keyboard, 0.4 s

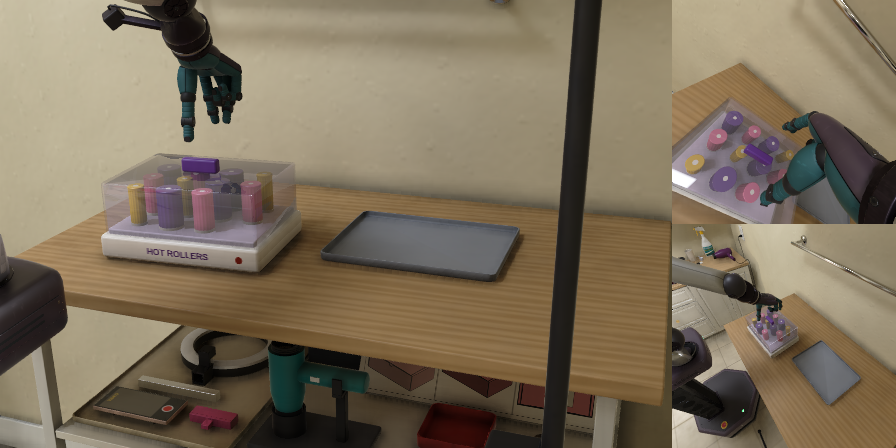R -203 289 1260, 0 100 2, 28 -2 96, 96, tips 15 -12 123, 23 102 126, 6 106 125, -10 40 66, -21 39 59. Base. Camera 488, -1 34 94, 100 2 0

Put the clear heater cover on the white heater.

> d41 r41 s30
